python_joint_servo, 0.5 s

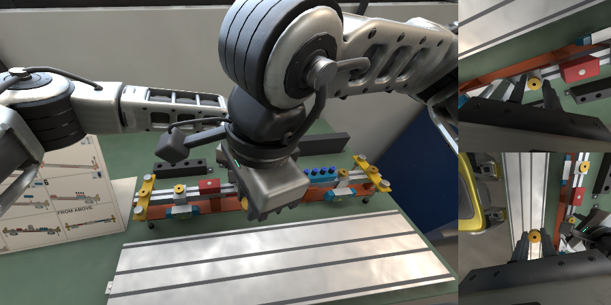R joints 96 25 -75 133 -75 99 6, 248 -56 262, 1 0 -100, 97 25 1, 23. L joints 90 1 -102 87 -90 78 53, 389 -72 114, 0 0 -100, 54 84 0, 33. Torso joints 454. Base. Head -7 46. Camera 120 -10 509, 69 -8 -72, -12 -99 0
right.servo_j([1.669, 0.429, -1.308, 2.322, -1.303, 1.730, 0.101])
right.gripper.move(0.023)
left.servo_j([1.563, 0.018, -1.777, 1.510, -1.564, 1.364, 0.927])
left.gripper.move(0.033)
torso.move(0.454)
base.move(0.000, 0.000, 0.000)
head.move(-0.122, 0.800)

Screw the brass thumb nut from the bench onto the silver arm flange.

right.gripper.move(0.001)
left.servo_j([1.560, 0.020, -1.773, 1.513, -1.570, 1.366, 2.059])
